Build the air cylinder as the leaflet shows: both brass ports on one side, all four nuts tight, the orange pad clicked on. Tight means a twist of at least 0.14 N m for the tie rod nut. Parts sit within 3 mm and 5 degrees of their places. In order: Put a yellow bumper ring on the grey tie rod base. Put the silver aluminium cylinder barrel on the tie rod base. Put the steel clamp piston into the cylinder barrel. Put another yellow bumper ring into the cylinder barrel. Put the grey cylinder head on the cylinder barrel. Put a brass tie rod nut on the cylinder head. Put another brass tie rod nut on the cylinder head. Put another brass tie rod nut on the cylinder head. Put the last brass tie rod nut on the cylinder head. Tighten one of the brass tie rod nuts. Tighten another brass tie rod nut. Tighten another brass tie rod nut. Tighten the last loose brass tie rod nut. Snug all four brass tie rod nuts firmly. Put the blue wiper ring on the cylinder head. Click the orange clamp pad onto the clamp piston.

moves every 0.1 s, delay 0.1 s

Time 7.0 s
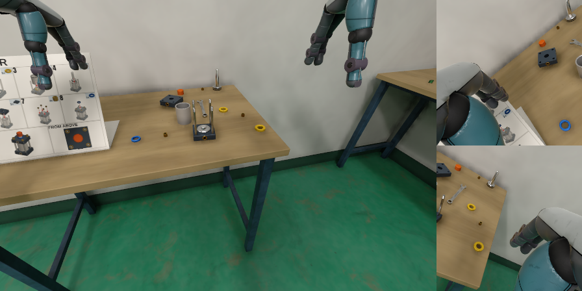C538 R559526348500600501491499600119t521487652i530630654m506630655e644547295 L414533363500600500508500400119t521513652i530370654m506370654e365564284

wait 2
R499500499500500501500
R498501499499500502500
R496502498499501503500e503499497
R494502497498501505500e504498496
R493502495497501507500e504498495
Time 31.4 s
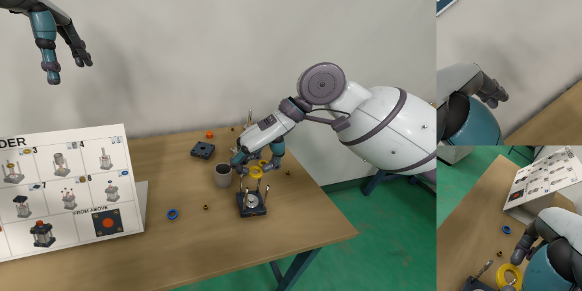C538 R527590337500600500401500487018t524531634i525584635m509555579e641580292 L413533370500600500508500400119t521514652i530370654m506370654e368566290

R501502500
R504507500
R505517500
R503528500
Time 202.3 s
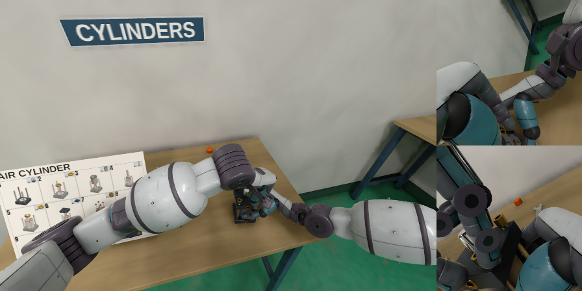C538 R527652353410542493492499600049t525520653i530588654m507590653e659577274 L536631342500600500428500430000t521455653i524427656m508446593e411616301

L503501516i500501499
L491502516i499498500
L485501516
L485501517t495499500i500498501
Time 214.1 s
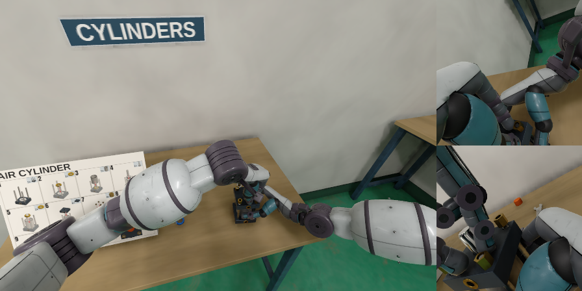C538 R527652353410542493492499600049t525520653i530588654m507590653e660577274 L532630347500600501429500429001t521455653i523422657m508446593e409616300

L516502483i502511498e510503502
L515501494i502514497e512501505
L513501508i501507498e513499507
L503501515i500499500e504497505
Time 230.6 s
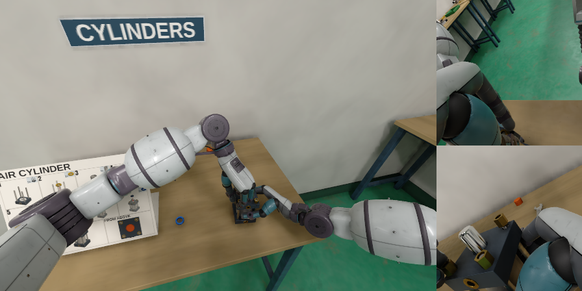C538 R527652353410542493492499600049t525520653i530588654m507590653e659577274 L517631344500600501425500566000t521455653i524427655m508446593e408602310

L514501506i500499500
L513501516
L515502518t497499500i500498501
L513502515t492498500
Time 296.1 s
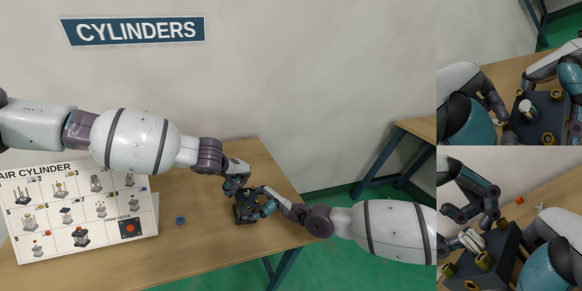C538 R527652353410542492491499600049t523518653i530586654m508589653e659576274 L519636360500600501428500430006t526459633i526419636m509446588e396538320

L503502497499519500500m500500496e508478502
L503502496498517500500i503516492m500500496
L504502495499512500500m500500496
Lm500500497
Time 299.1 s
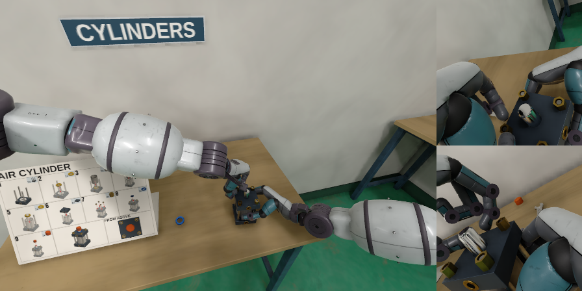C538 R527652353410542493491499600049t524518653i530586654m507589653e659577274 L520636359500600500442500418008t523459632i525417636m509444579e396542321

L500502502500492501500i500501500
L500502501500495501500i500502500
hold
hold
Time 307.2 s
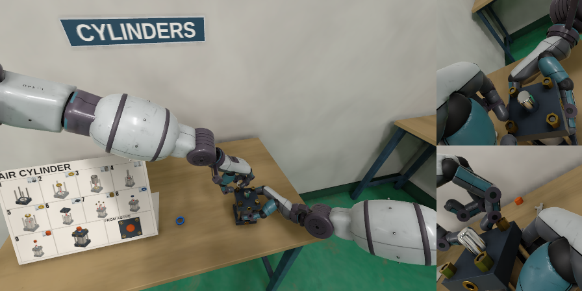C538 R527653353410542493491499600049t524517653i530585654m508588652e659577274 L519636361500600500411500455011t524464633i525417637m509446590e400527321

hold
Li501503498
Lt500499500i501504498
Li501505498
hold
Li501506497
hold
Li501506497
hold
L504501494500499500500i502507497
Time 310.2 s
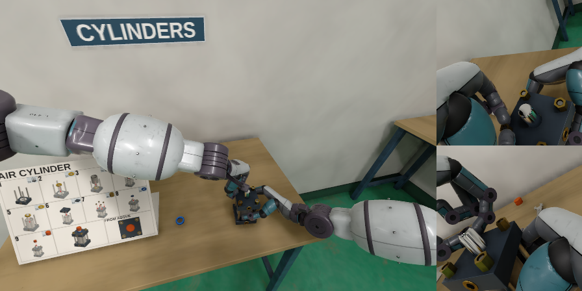C538 R527652353410542493492499600050t524517653i530586654m507588652e659577274 L520636359501600500444501417000t525456631i528427632m509445579e397543321

Lt501489496i501510497
Li501510496
L500503501499503501500t502488495i502511495e502494501
L501503502499509501500t502487494i502512495e500490500
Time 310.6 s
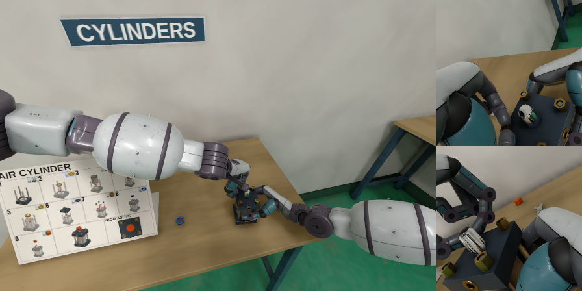C538 R527652353410542493492498600049t524517653i530586654m507588652e659577274 L520636359501600500444501417000t524456632i527427634m509444579e397542321

L501503502500515500500
L501503501500518500500
L501504501499518500500e502483500
L501504501499518500500e505479501
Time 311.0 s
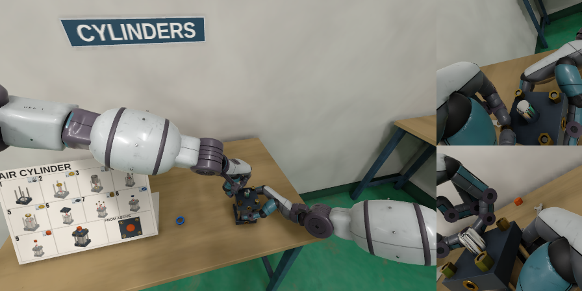C538 R527652353410542493492498600049t524517653i530586654m507588652e659577274 L520636360500600501430501428000t525456632i527427634m509444579e396538321

L501504501499518500500
L501504500499518500500
L501504500499518500500
L501504501499518500500
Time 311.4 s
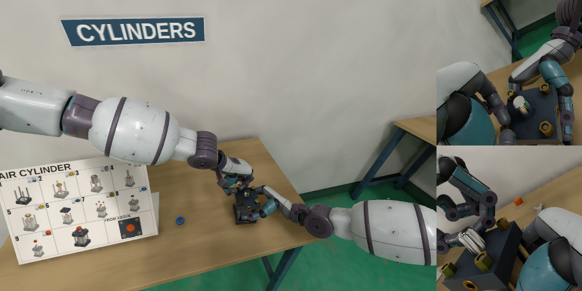C538 R527652353410542493492498600049t524517653i530586654m507588652e659577274 L520636359500600500413500450000t525456632i527427635m509444579e399529321

L501504501499516500500e507491502
L501503501e502502501
hold
L501504501500501500500i503513492
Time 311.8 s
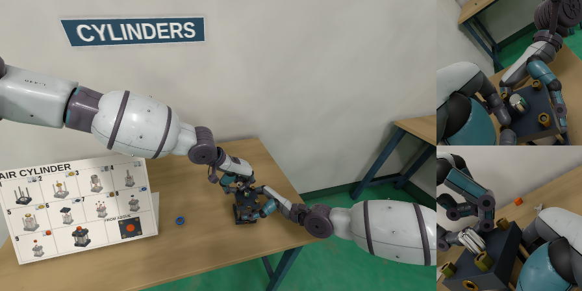C538 R527653353410542493492498600049t524517653i530586654m507588652e659577274 L520636360500600500406500466000t525456632i527427635m509444579e402525322

hold
hold
Lt500492497i501508496
Lt500499499i500502499
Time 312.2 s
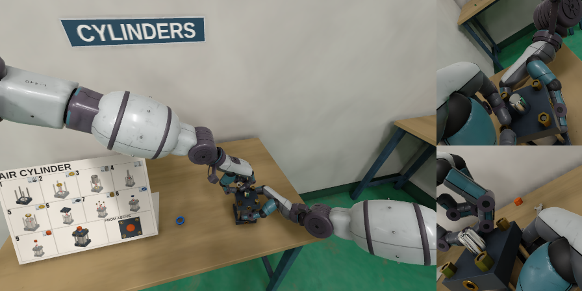C538 R527653353410542493492498600049t524517653i530586654m507588652e659577274 L520636360500600500406500466000t525456632i528427635m509444579e402525322

Lt500501500i499500500
Li499499500
Lt500501500i499498500
L500502502t500501500i500497501
Lt500504500i499494501
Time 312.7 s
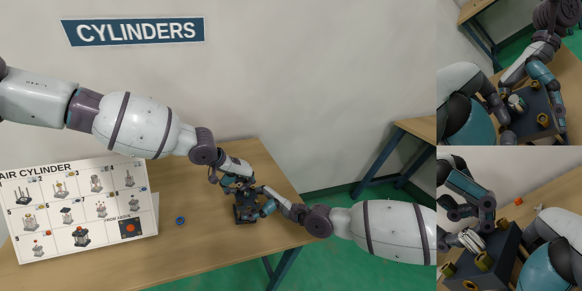C538 R527653353410542493492498600049t524517653i530586654m507588652e659577274 L520636359500600500406500466002t525458632i527426634m509444579e402525322

Lt500507501i499492501m500501506
Lt499505501i499492501m500502509
Li499494501m500502509
Lt499500500i499496501m500500507
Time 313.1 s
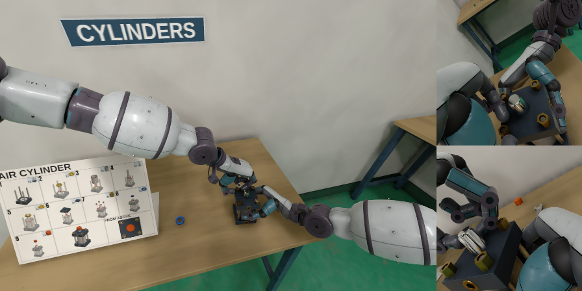C538 R527653353410542493492499600049t524517653i530586654m507588652e659577274 L520636359500600500406500466011t525464633i526419635m509446586e402525322

Lm500499505
L500503502
Lm500500502
Li500499501
hold
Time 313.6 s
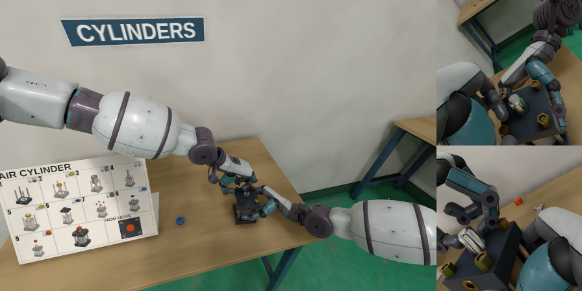C538 R527653353410542493492499600049t524517653i530586654m507588652e659577274 L520636360500600500406500466011t524464633i526418635m509446592e402525322

hold
L500502502500498500500i500500501
L500502502500495500500
L499502503499491501500
L499502504499488501500i499500501
L499502503500488500500e496506499
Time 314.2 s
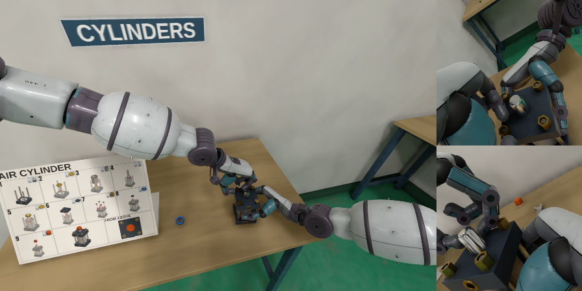C538 R527653353410542493492498600049t524517653i530586654m507588652e659577274 L520636360500600500408500460011t524464633i526419635m509446592e402525322

L500501502500489500500
L500501503500491500500i500500501
L500502503500493500500
L500502502501491500500
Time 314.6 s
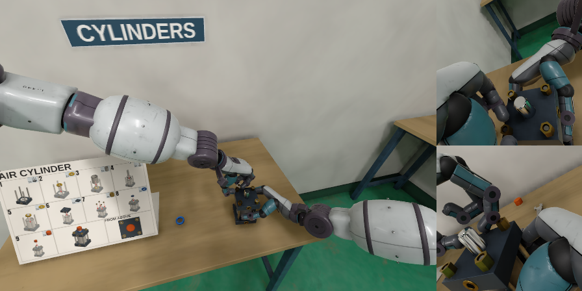C538 R527653354410542493492499600049t524517653i530586654m507588652e659577275 L520636360500600499415500448011t524464633i526419636m509446592e400528321

L500502501500488501500
L500501502500488500500
L500502502500490500500
L500502502500492500500
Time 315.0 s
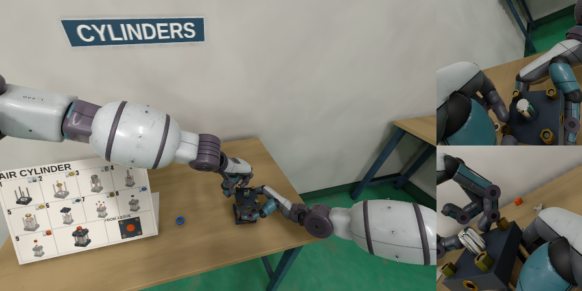C538 R527653353410542493492499600049t524517653i530586654m507588652e659577274 L520636360500600499423500436010t524464633i526420636m509446592e398534321

L500502501500495500500
hold
hold
L500502502500500501500
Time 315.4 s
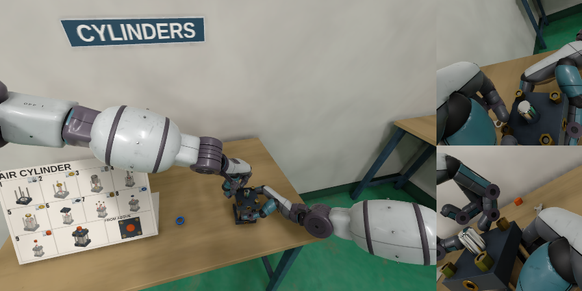C538 R527653353410542493492499600049t524517653i530586654m507588652e659577274 L520636360501600500430500429010t524464633i526420636m509446592e397536321

Lt500498500i500504499
Lt500496500i501506499
hold
Lt500497500i501505500
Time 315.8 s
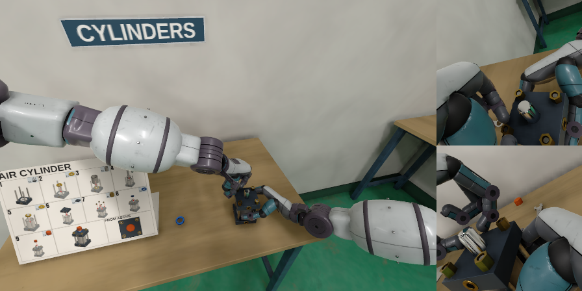C538 R527653353410542493492499600049t524517653i530586654m507588652e659577274 L520636360500600500430500429007t524462633i526423635m509446592e397536321

Lt500498500i500504500
Lt500498500i500504500
Lt500497500i500499500
Lt500499499i500502499
Lt501494496i501507496m500500497
Lt501489494i502513494m500501496
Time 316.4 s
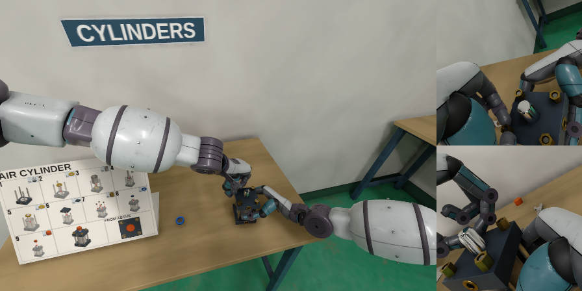C538 R527653353410542493492499600049t524517653i530586654m507588652e659577274 L520636360500600500430500429001t524458633i527428635m509446592e397536321

Lt502488494i503513493
Lt502487494i503513493m500500496
L500501501500504500500m500500496e501493501
L501501501499511500500i501513493m500500496
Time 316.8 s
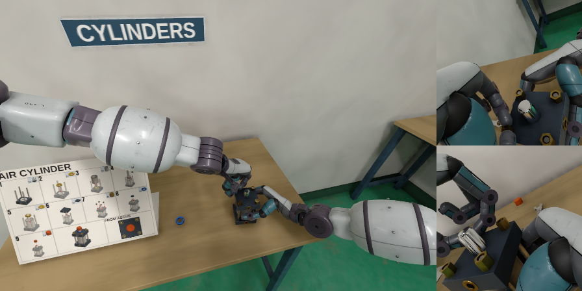C538 R527653353410542493492499600049t524517653i530586654m507588652e659577274 L520636360500600500430500429000t525457632i529429635m509446587e397536321

L501501500499517500500m500500496
L501501501499519500500
L501502500499519500500t501487494m500500496e514472502
L501502500499519500500e514474502
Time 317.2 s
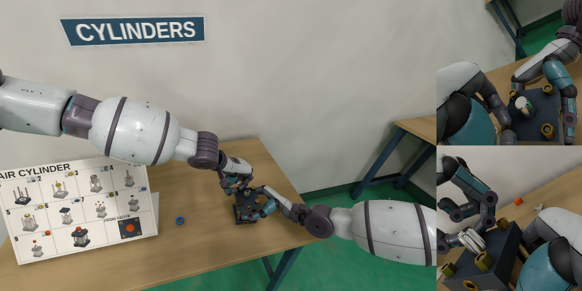C538 R527652353410542493492498600049t524517653i530586654m507588652e659577274 L520636360500600500415500447000t526457632i527429635m509446582e399529321

L501501501500519500500e506491501
L501502501500519500500i503514492m500498498
L500502501499515500500
L500502501499508500500
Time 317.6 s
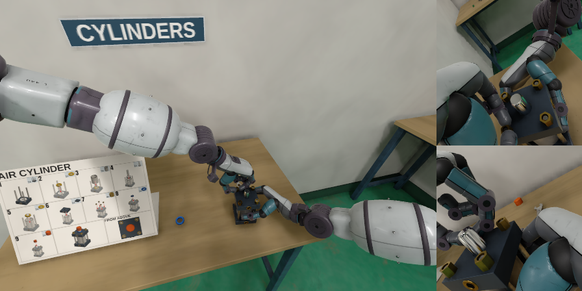C538 R527652353410542493492498600049t524517653i530586654m507588652e659577274 L520636360500600501404500470000t526458633i527429636m509445579e402524322

L500502501499503500500
hold
hold
hold
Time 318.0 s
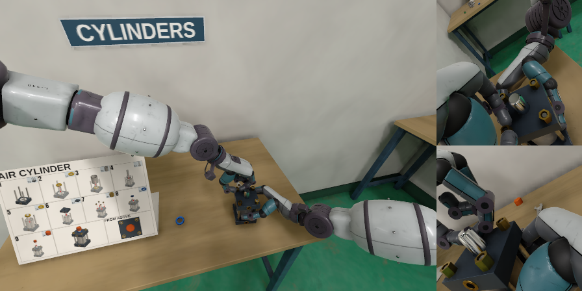C538 R527652353410542493492498600049t524517653i530586654m507588652e659577274 L520636360500600500403500475001t526458633i527428636m509444579e401527322

Lt499493497i501508496
Lt500500501i500501500
Lt500501500i500499500
hold
Lt500501500i500499500
Lt500502500i500498500
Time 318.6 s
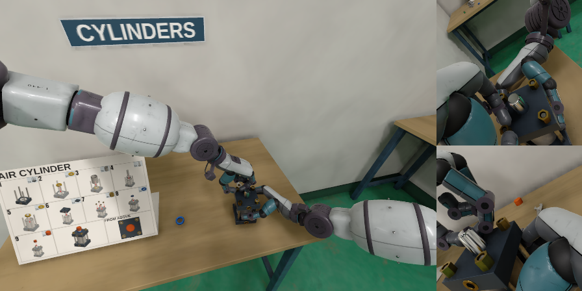C538 R527652353410542493492498600049t524517653i530586654m507588652e659577274 L520636360500600500403500475003t526459633i527427636m509444579e401528322

Lt500506500i499494500m500500501
Lt499507500i499491500m500501506
Lt498504500i498491500m500502509
Lt498500500i499493500m500502509
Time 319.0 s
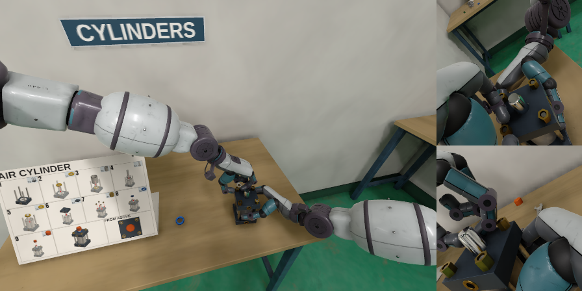C538 R527652353410542493492498600049t524517653i530586654m507588652e659577274 L520636360500600500403500475011t526465633i526421635m509445582e401528322

Li499496500m500500507
Lm499499505
hold
Li500499500m500500502
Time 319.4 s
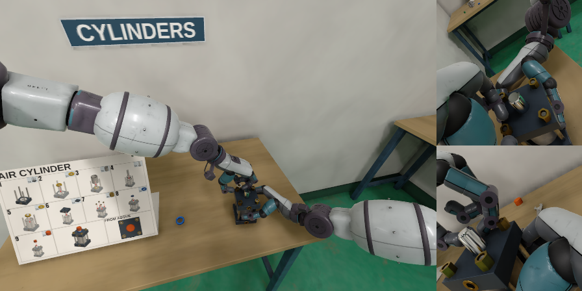C538 R527652353410542493492498600049t524517653i530586654m507588652e659577274 L520636360500600500403500475012t524464633i526417635m508446591e401528322

Li500500501
hold
Li500501501
L501498501
L501491501i500501500
L500483501i500501500
L500476502500501500500e495487495
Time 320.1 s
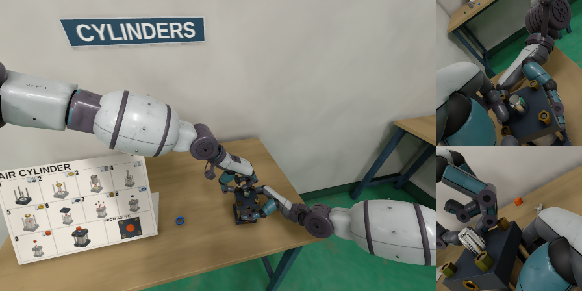C538 R527652353410542493492498600049t524517653i530586654m507588652e659577274 L520634360500600500403500475011t524464633i526418636m509446593e401527321

L500479500500504500500
L501488498500508500500
L501498495499512500500
L501500494499516500500
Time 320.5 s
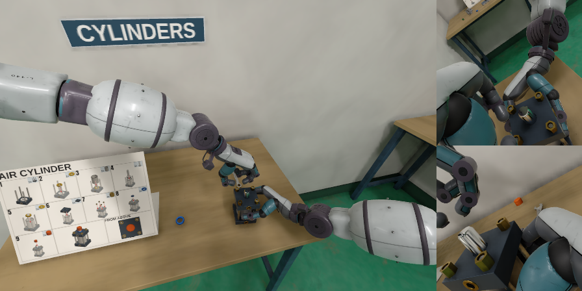C538 R527653354410542493492498600049t524517653i530586654m507588652e659577275 L521626359500600501402500480011t524464633i526419636m509446593e398525320

L501500493499519500500
L502501492499519500500e499524502
L502502491499519500500e502520503
L502501492500519500500e503518503
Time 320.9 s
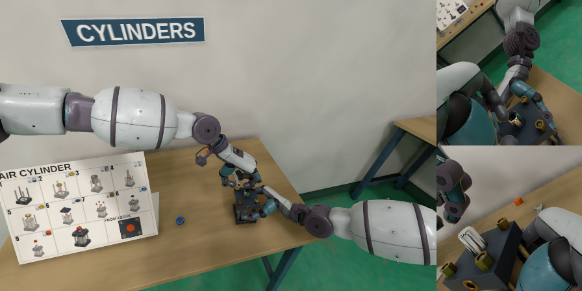C538 R527653353410542493492498600049t524517653i530586654m507588652e659577274 L521626356500600500400500502011t524464633i526419636m509446593e396536320

L502502492499519500500e505517504
L501501492499519500500e507514504
L502501492499519500500e509513505
L502501492499519500500e511511505
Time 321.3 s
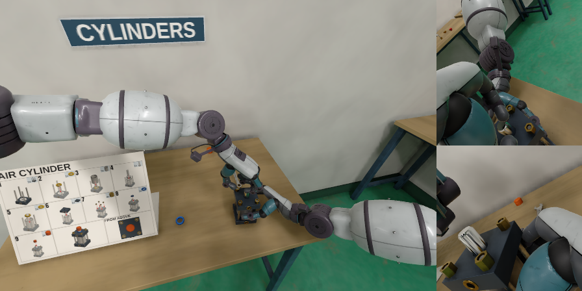C538 R527652353410542493492498600049t524517653i530586654m507588652e659577274 L522626351500600500405500531011t524464633i526419636m509446593e398542321

L502502493499518500500
L501502493500517501500
L502503493500515501500
L502505495499512501500
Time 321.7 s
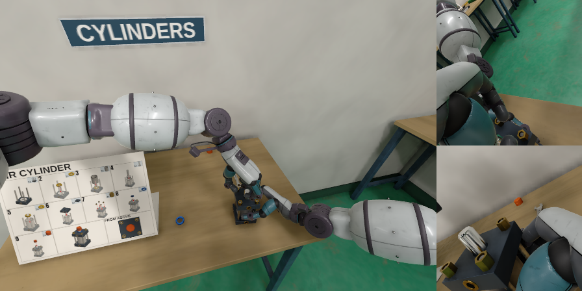C538 R527653353410542493492498600049t524517653i530586654m507588652e659577274 L522626348501600500415501552011t524464633i526419636m509446593e402547323

L501508498499508500500
L500510500e504503502
L500509501
hold
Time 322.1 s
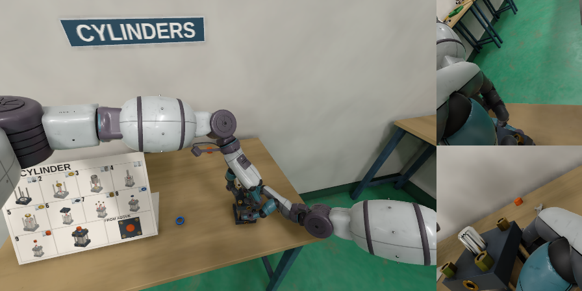C538 R527652353410542493492498600049t524517653i530586654m507588652e659577274 L522628345501600500424501565011t524464633i526419636m509446593e405549324

hold
hold
hold
L500505502
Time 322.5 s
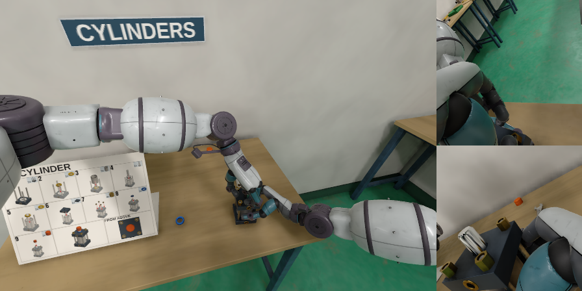C538 R527652353410542493492498600049t524517653i530586654m507588652e659577274 L523629345500600500424500565011t524464633i526419636m509446593e405549325

L500509502
L500514503
L499515503
L499513502
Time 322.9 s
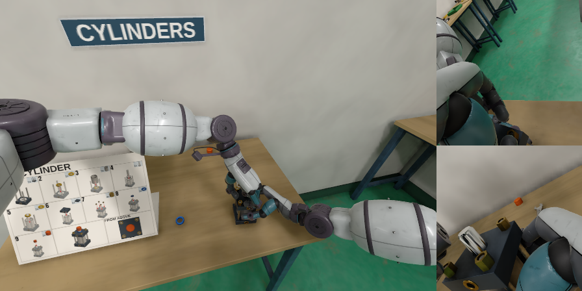C538 R527652353410542493492498600049t524517653i530586654m507588652e659577274 L522633345500600500424500565011t524464633i526419636m509446593e406551325

L500509502
hold
hold
hold
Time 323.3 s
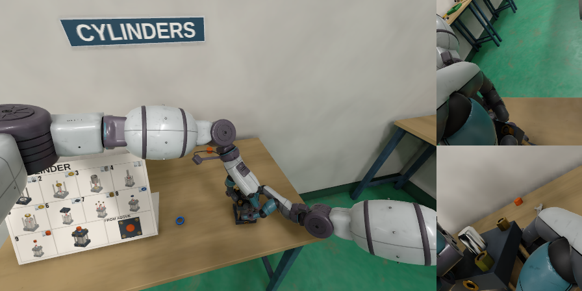C538 R527652353410542493492498600049t524517653i530586654m507588652e659577274 L522636345500600500424500565011t524464633i526419636m509446593e406553325

Lt500498500i501504500
Lt500496500i501505500
Li501505500
Li501505500
Lt500498500i500505500
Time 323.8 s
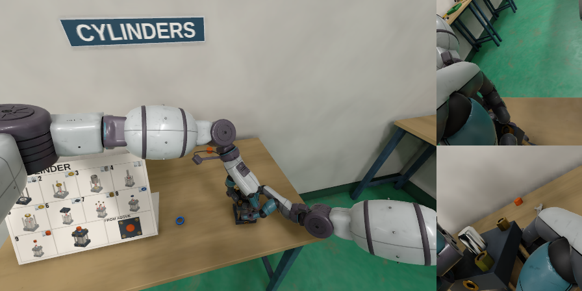C538 R527652353410542493492498600049t524517653i530586654m507588652e659577274 L522636345500600500424500565005t524461633i527424636m509446593e406553325

Lt500498500i500505500
Lt500497500i500505500
Lt500501500i500501499
Lt500496498i501505497m500500498
Lt501490495i502510494m500501496
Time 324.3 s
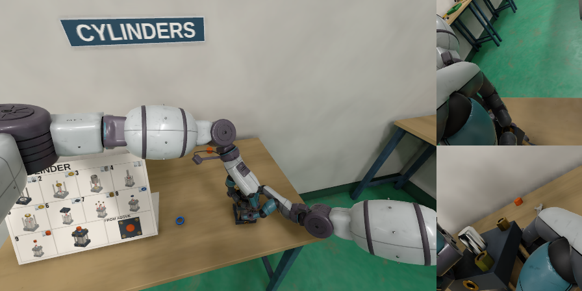C538 R527652353410542493492498600049t524517653i530586654m507588652e659577274 L522636345500600500424500565001t524459633i527429636m509446593e406553325

Lt502486493i503513492
Lm500500496
Lt502486494i503514492m500500496
Lt501487494m500500496
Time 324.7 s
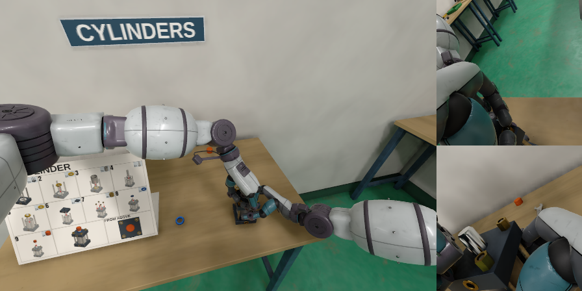C538 R527652353410542493492498600049t524517653i530586654m507588652e659577274 L522636346500600500424500565000t525457632i528429635m509446588e406553325

L499501501500504500500m500500496
L499501500500511500500m500500496e510500504
L499501500500516500500
L500501501499518501500t503487494m500499497
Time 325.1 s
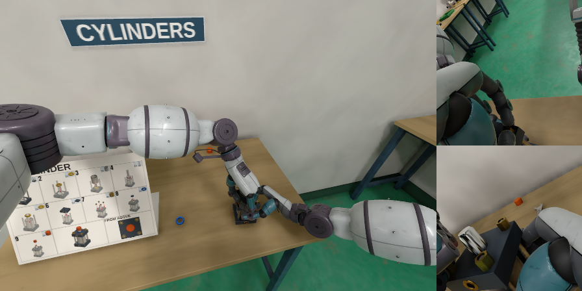C538 R527652353410542493492498600049t524517653i530586654m507588652e659577274 L522636345501600500428500569000t524457632i531430635m509446583e407554325

L500502501499518501500
L500502501500518501500e518500506
L500502501500518500500m500499498
L499502501500518500500
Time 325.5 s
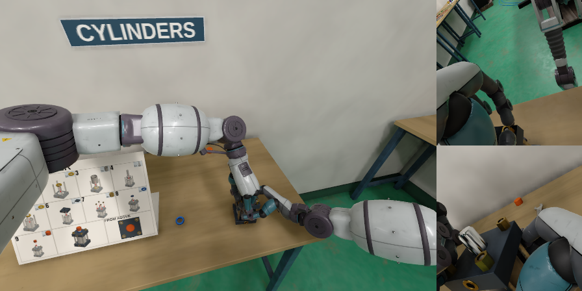C538 R527652353410542493492498600049t524517653i530586654m507588652e659577274 L522636345500600500450500587000t525457633i532430635m509445580e414555327

L499502501500518500500e517499505
L499502501500517501500
L500502501500514501500
hold
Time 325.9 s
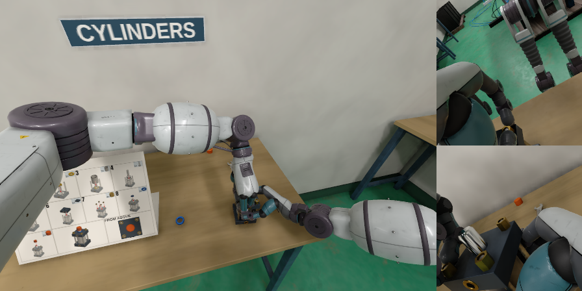C538 R527653353410542493492498600049t524517653i530586654m507588652e659577274 L522636345501600500470500595000t525457633i532430636m509445579e421555329

hold
hold
Lt501493497i499509496
Lt501500500i500501500
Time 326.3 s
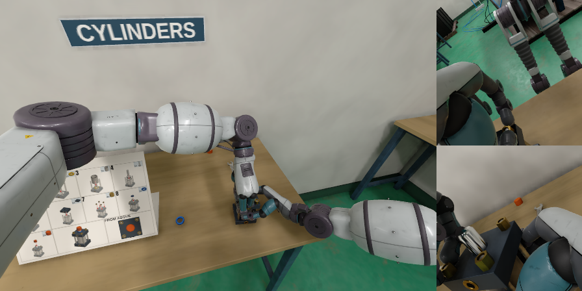C538 R527653353410542493492498600049t524517653i530586654m507588652e659577274 L522636345500600500476500597000t526458633i532430636m509445579e423555330

Lt500501500i500499500
hold
Lt499501500i500498500
Lt500502500i500498500m500500501
Lt500506500i500494500
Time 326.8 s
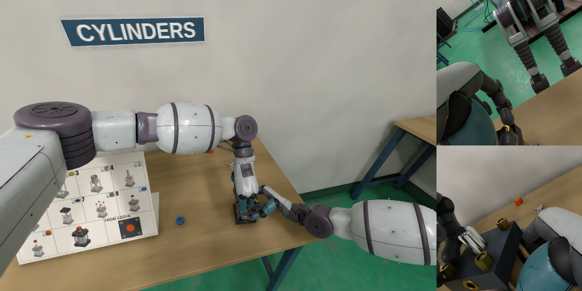C538 R527652353410542493492498600049t524517653i530586654m507588652e659577274 L522636345500600500476500597002t526459633i532429636m509445579e423555330

L500501502t499509502i498492500m500501507
Lt498506500i497493500m500502509
Lt498505500i496497499m500501509
Lt498504500m500500507
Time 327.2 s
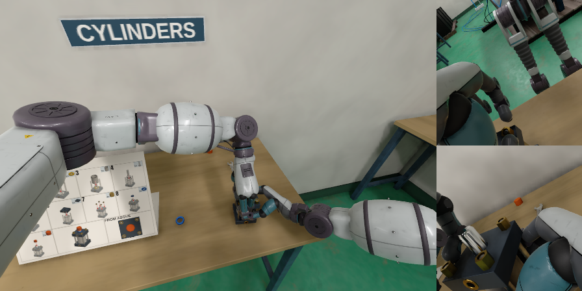C538 R527653354410542493492498600049t524518653i530586654m507589653e659577275 L522636345500600500476500597010t526464633i530421636m509446585e423555330

Li498500500
Lt498504501m500499503
Li499500500
Lt497503501
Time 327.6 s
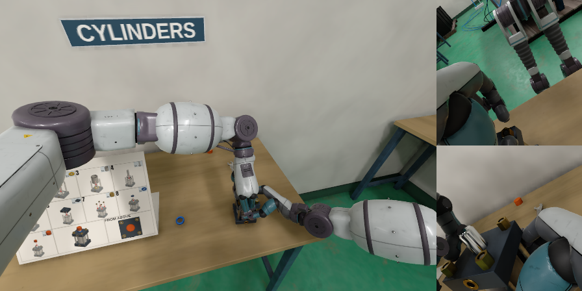C538 R527652354410542493492499600049t524518653i530586654m507589653e659577275 L522635345500600501476499597012t525465633i526420636m509445592e422555330

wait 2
L501503504499498500500t498503501
L501503504499495500500
L500503505499492500500
L499503505499491500500
